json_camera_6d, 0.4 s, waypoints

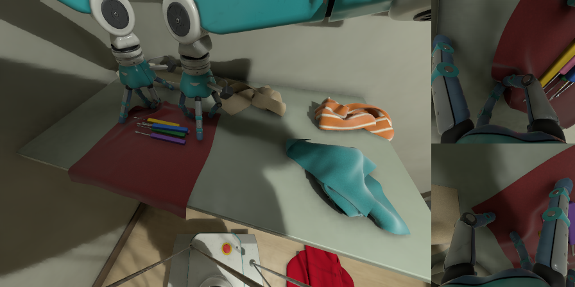R -42 -83 409, 0 61 79, -100 3 -3, 40, tips 0 -27 123, 94 0 111, 0 27 123, -96 0 108. L -197 -117 436, 0 61 79, 83 43 -34, 0, tips 0 9 119, 93 0 111, 0 -4 118, -94 0 111. Base. Head 0 52. Camera 1054, 0 -61 -79
{"right": {"position": [-0.042, -0.083, 0.409], "rotation": [0.042, 0.788, -0.614, -0.999, 0.032, -0.027], "gripper": 0.040, "thumb": [0.000, -0.027, 0.123], "index": [0.094, 0.000, 0.111], "middle": [0.000, 0.027, 0.123], "ring": [-0.096, 0.000, 0.108]}, "left": {"position": [-0.197, -0.117, 0.436], "rotation": [0.550, -0.659, 0.512, 0.835, 0.435, -0.337], "gripper": 0.000, "thumb": [0.000, 0.009, 0.119], "index": [0.093, 0.000, 0.111], "middle": [0.000, -0.004, 0.118], "ring": [-0.094, 0.000, 0.111]}, "base": [0.000, 0.000, 0.000], "head": [0.000, 0.908]}

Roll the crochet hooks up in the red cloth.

{"right": {"position": [-0.042, -0.083, 0.409], "rotation": [0.033, 0.787, -0.617, -0.999, 0.025, -0.021], "gripper": 0.041, "thumb": [0.000, -0.027, 0.123], "index": [0.097, 0.000, 0.107], "middle": [0.000, 0.029, 0.124], "ring": [-0.096, 0.000, 0.108]}, "left": {"position": [-0.197, -0.117, 0.437], "rotation": [0.545, -0.664, 0.512, 0.839, 0.432, -0.332], "gripper": 0.011, "thumb": [0.000, 0.012, 0.122], "index": [0.096, 0.000, 0.109], "middle": [0.000, -0.009, 0.122], "ring": [-0.096, 0.000, 0.109]}, "base": [0.000, 0.000, 0.000], "head": [-0.002, 0.908]}
